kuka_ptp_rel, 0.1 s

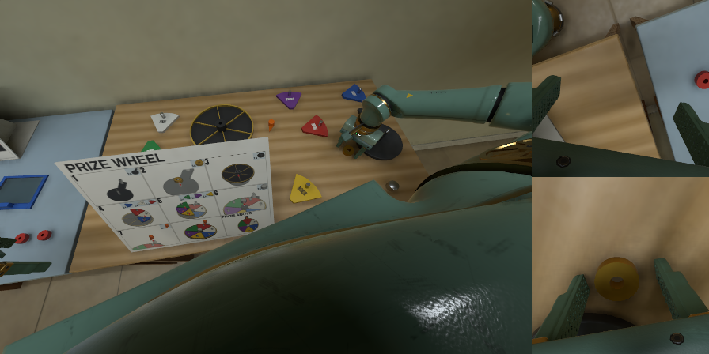R joints 34 80 -62 105 -129 71 74, 338 -455 12, 0 0 -100, 92 40 0, 64. L joints 16 89 -27 112 108 -88 1, 352 471 126, 0 0 -100, 74 67 0, 110. Torso joints 354. Base. Camera 116 -25 569, 39 -17 -90, -40 -91 0

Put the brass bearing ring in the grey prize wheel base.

R: PTP_REL {A1 0.07, A2 -0.06, A3 -0.01, A4 -0.07, A5 -0.07, A6 0.18, A7 -0.08}
R: GRIP(27.2)
